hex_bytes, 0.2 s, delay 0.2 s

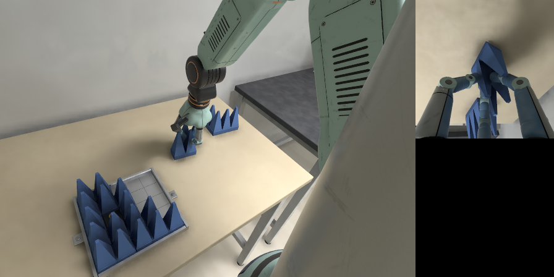R 4 466 535, -8 98 16, -43 -17 88, 19, tips 0 -18 146, 17 10 146, -14 8 146. Base. Camera 538, 8 65 75, 99 -13 0

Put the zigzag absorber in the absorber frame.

80082C704800800800FB080080C7FA8008008008157F87F9800800800
